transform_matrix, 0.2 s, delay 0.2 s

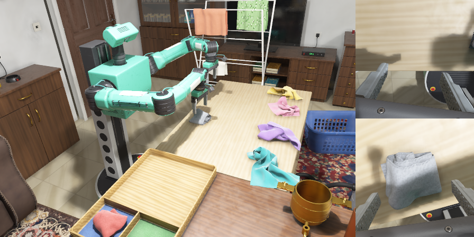R 489 134 875, 0 0 -100, -17 -99 0, 110. L 468 367 961, -1 1 -100, -19 -98 0, 80. Base. Camera 1082 -1212 1668, -42 75 -51, 89 45 -7
right matrix: 0.986 -0.166 -0.002 0.489 -0.166 -0.986 0.003 0.134 -0.003 -0.002 -1.000 0.875; gripper: 0.110
left matrix: 0.981 -0.192 -0.006 0.468 -0.192 -0.981 0.006 0.367 -0.007 -0.005 -1.000 0.961; gripper: 0.080
base: 0.000 0.000 0.000

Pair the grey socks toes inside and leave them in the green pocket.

right matrix: 0.988 -0.156 -0.001 0.495 -0.156 -0.988 -0.002 0.137 -0.001 0.002 -1.000 0.825
left matrix: 0.981 -0.192 -0.006 0.467 -0.192 -0.981 0.006 0.367 -0.007 -0.005 -1.000 0.962
